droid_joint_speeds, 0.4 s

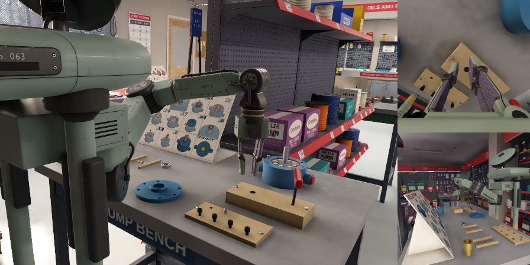R joints -36 110 69 113 -116 -100 55, 594 -174 96, 1 0 -100, 67 -74 1, 22. Torso joints 593. Base. Camera -161 -561 399, 78 58 -24, 61 -79 3

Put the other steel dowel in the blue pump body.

[0.01, 0.08, -0.15, 0.51, -0.21, 0.18, -0.54, 0.82, -0.005, 0.000, 0.000, 0.000]
